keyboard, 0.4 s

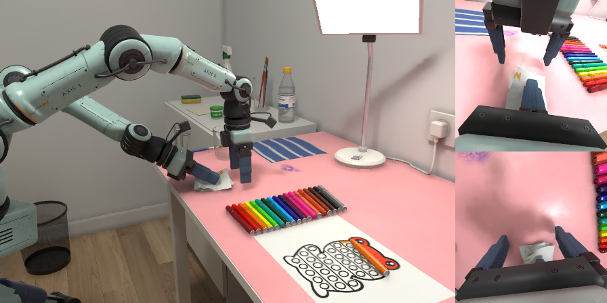R 24 393 992, 3 100 1, 23 0 -97, 94. L -47 401 967, 86 51 5, 6 0 -100, 0. Camera 425, -1 32 95, 100 3 0

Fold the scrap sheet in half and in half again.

L> f2
